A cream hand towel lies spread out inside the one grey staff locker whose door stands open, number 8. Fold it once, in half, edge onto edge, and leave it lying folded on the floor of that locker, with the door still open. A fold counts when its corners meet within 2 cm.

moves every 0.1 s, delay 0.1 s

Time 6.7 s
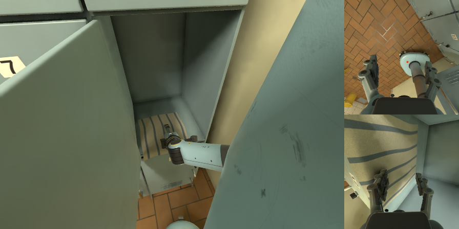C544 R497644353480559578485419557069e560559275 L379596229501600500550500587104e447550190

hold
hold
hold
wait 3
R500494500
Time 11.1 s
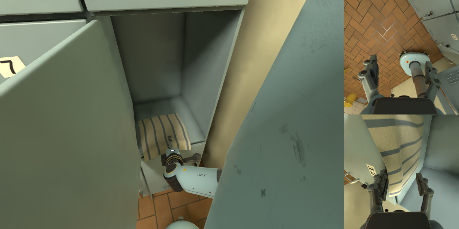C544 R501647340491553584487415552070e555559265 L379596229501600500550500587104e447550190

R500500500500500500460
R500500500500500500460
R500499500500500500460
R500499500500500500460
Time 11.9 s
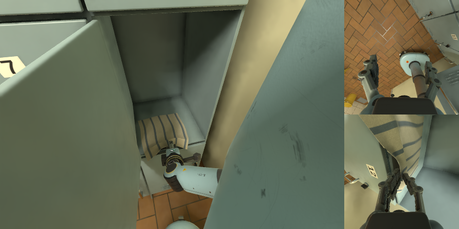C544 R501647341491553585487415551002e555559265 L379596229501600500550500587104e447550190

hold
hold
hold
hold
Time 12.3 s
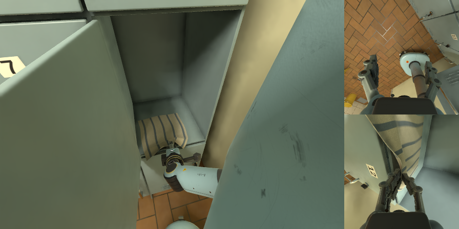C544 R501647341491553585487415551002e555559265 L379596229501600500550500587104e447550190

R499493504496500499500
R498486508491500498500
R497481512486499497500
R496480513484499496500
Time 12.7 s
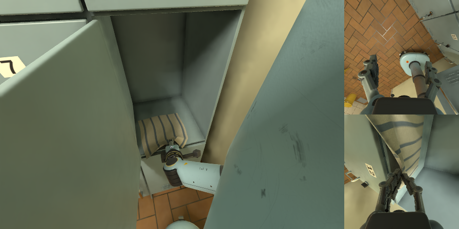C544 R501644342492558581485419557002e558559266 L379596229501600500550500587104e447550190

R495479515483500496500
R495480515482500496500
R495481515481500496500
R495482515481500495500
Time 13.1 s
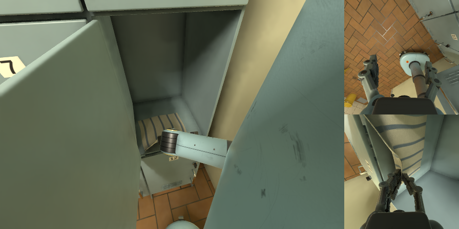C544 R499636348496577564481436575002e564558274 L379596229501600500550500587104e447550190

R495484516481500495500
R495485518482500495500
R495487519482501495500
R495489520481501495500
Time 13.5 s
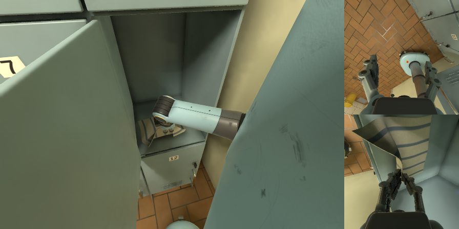C544 R497629355501591542478460589002e563557291 L379596229501600500550500587104e447550190

R495492523481501495500
R494495527482501495500
R492502533484502496500
R491510538488503497500
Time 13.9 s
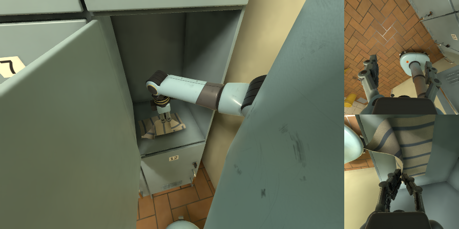C544 R494626364508598515477487596002e553552309 L379596229501600500550500587104e447550190

R491518536499502500500
R493523529510501502500
R495521519513501502500
R497514512511501502500
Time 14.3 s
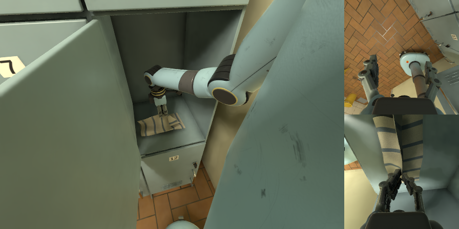C544 R491633378510599510479493598002e537548319 L379596229501600500550500587104e447550190

R499507507
R500503502503500501500
hold
hold
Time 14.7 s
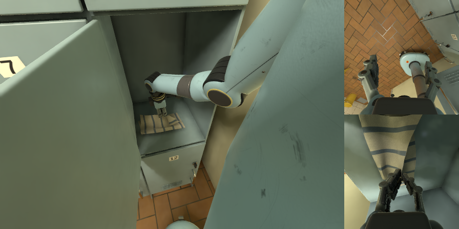C544 R490637382508598519480483596002e535548318 L379596229501600500550500587104e447550190

hold
hold
hold
hold
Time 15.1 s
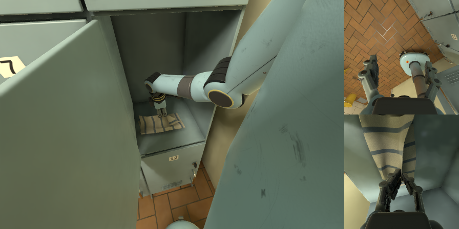C544 R490637382508598519480482596002e535548317 L379596229501600500550500587104e447550190

hold
hold
hold
hold
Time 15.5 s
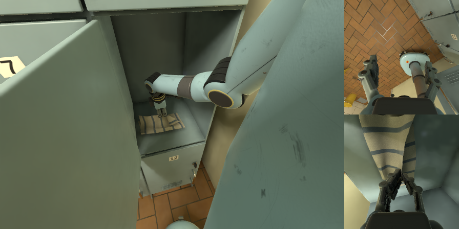C544 R490637382508598520480482596002e535548317 L379596229501600500550500587104e447550190

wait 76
R499508504503499500500
R497516508507498501500
R496519510509498502500
R496518510509498502500
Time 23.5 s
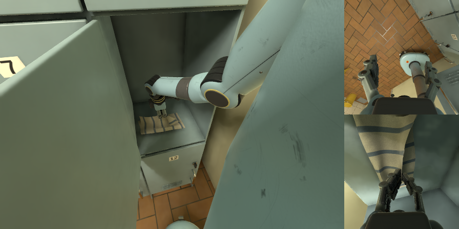C544 R489640384507597524479478595002e532548317 L379596229501600500550500587104e447550190

R496517509508498502500
R496514507507498501500
R498508504
hold
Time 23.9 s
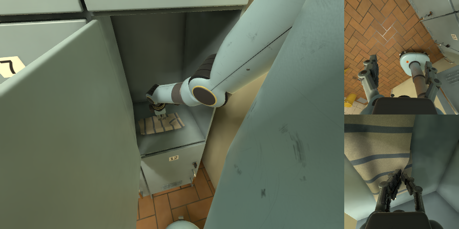C544 R488648388504594535477467592002e525547317 L379596229501600500550500587104e447550190

R500500500501500501500
hold
hold
R499495497
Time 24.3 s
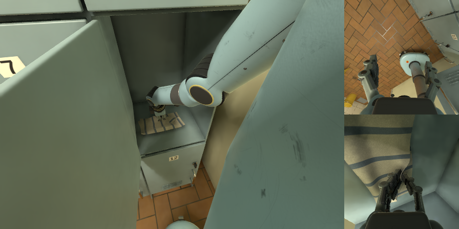C544 R487648388503593536477465591002e525547317 L379596229501600500550500587104e447550190

R499492493
R499493491499499500500
R498497492
R497504495500500500500
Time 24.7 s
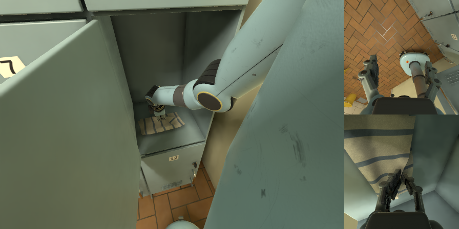C544 R487646386503593536476466591002e529549315 L379596229501600500550500587104e447550190

R498509498
R499506500
hold
hold
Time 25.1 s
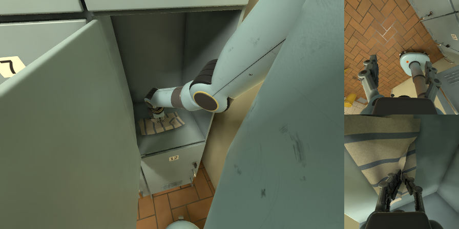C544 R486648384503593536476466591002e527548315 L379596229501600500550500587104e447550190

hold
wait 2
R502491496496500499500
R503482492493500498500
R503476491491498498500
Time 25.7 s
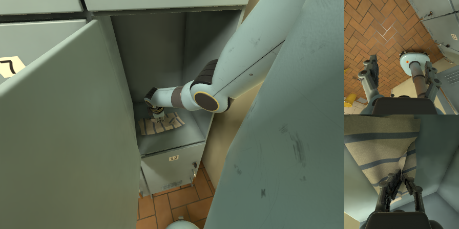C544 R486647384504594534476468592002e528549314 L379596229501600500550500587104e447550190

R503476491490497498500
R501478492489495497500
R500482495491495497500
R499489497495497498500
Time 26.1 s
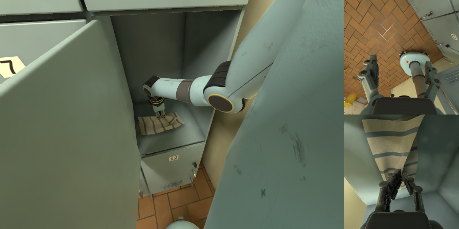C544 R487637380506597521472481594002e535549316 L379596229501600500550500587104e447550190

hold
R500499500499499500500
hold
hold
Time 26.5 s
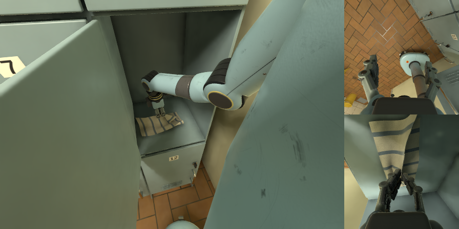C544 R487635379507598517468486594002e535549317 L379596229501600500550500587104e447550190

hold
hold
hold
hold
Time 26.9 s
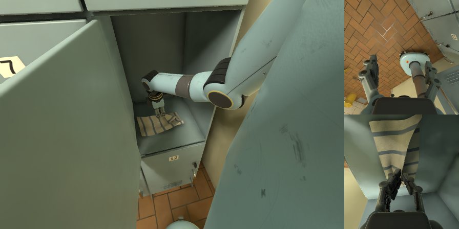C544 R487635380507598517468486594002e535549317 L379596229501600500550500587104e447550190

hold
R499507503503500501500
R499514506506500502500
R498517507508499503500
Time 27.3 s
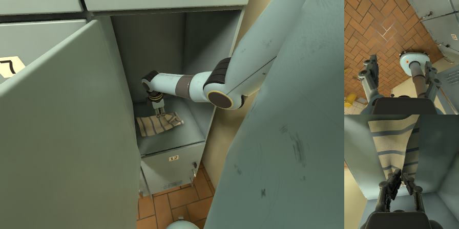C544 R487636380507598518468485594002e534549317 L379596229501600500550500587104e447550190

R498517507509498503500
R498518506509498503500
R498517507509498503500
R498514509507499503500
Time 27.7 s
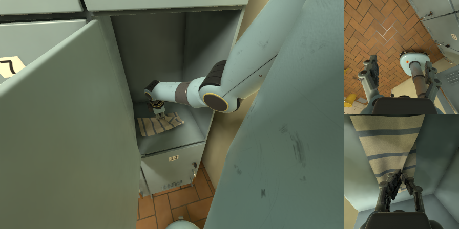C544 R486643383502596529468473591002e532549315 L379596229501600500550500587104e447550190

R498511508504500502500
R499506505
hold
hold
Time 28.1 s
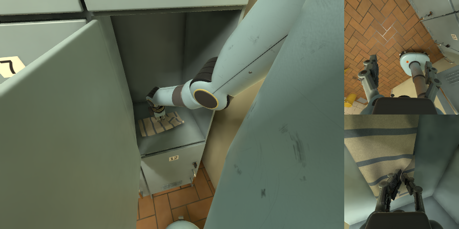C544 R485648386500593536468466588002e527548316 L379596229501600500550500587104e447550190

hold
hold
hold
R498498505502500501540
R496496510504500501540
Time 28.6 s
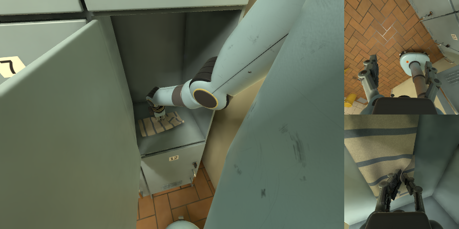C544 R485648386500593536468466588002e527548316 L379596229501600500550500587104e447550190

R494495514507500502540
R494493515508499503540
R494492516509500503538
R494490518509500503500
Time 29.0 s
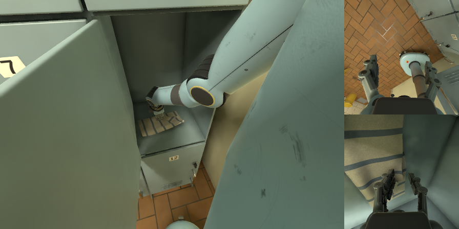C544 R483645394496588547469455584050e525547317 L379596229501600500550500587104e447550190

R494490516509500504500
R495489514509500504500
R496487511508500503500
R496484509507500502500
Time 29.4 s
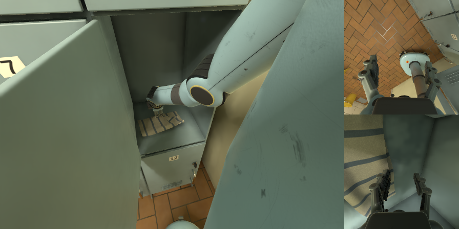C544 R480642399492582556471444578060e525547317 L379596229501600500550500587104e447550190

R498481506506500502500
R499479503505500502500
R500486500
hold
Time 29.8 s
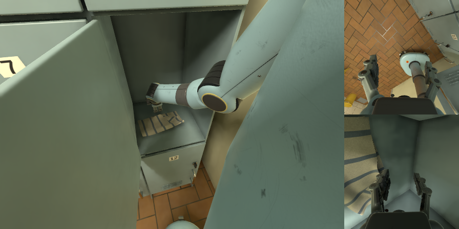C544 R479634401490577562473438573060e531549315 L379596229501600500550500587104e447550190

hold
hold
R506500493496503500460
R513501486492507499460
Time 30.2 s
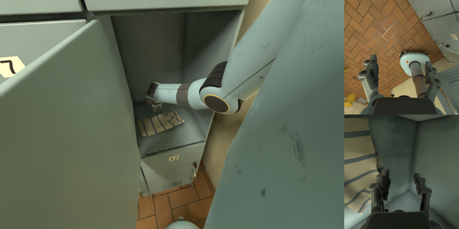C544 R480634401490578562473438574060e532550314 L379596229501600500550500587104e447550190

R517502481489509499460
R518503479487510499460
R518504478486511500460
R518504477486511501500
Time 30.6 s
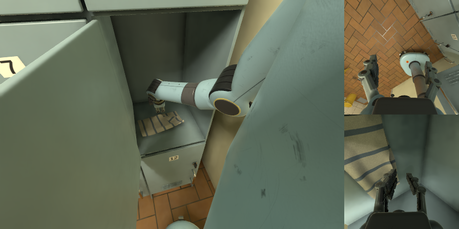C544 R487634393499587549484451586018e538551313 L379596229501600500550500587104e447550190

R518504478486511502500
R519505477486512502500
R518508477486512503500
R518511477487511503500
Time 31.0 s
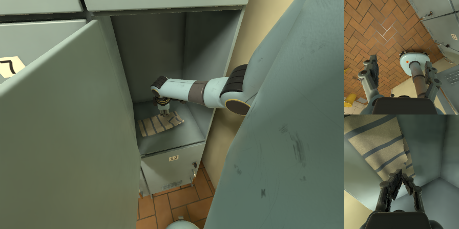C544 R494637383503595531501469595000e544551314 L379596229501600500550500587104e447550190

R515517479489509503500
R511523482491507502500
R504523489
R498518495500501500500
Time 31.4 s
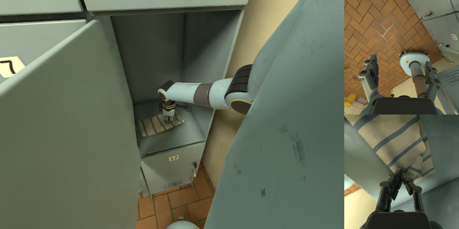C544 R500645375502599517513483598000e547551314 L379596229501600500550500587104e447550190

R498510498
hold
R500500500500499500500
hold
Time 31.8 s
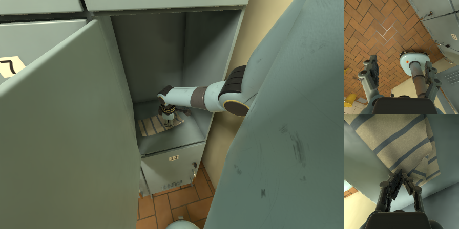C544 R499649375502598518513482598000e543551313 L379596229501600500550500587104e447550190

hold
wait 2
R501502500
R500504500
R500505500
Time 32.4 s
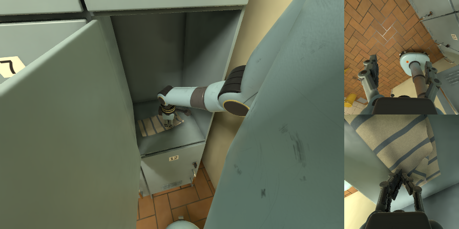C544 R499649375502598517512482598000e542551313 L379596229501600500550500587104e447550190

R500504500
R500504500
R500504500
R500504500
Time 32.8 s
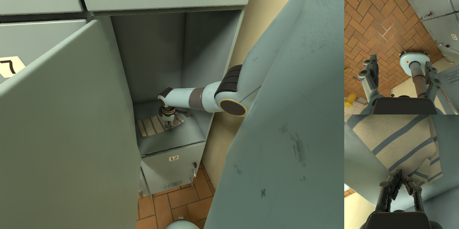C544 R499651375502598517512482598000e540551314 L379596229501600500550500587104e447550190

R500500500
hold
R501500500
hold
